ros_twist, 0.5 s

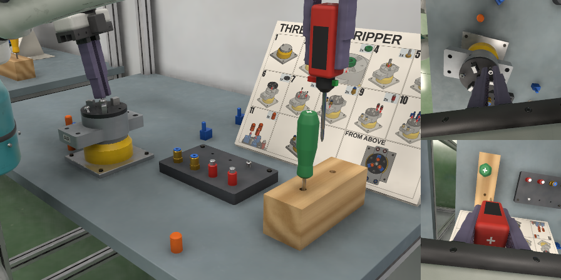R 568 -314 257, 0 -1 -100, -25 97 -1, 42. L 338 116 144, 10 -14 -99, 80 60 0, 10. Base. Camera 53 -853 414, 46 81 -37, 86 -50 -3

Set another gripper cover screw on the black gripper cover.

right_twist: {linear: {x: 0.000, y: 0.000, z: 0.000}, angular: {x: 0.00, y: 0.00, z: 0.00}}
right_gripper: {position: 0.032}
left_twist: {linear: {x: 0.002, y: 0.000, z: -0.004}, angular: {x: 0.00, y: 0.00, z: 0.00}}
left_gripper: {position: 0.000}
cmd_vel: {linear: {x: 0.000, y: 0.000}, angular: {z: 0.000}}
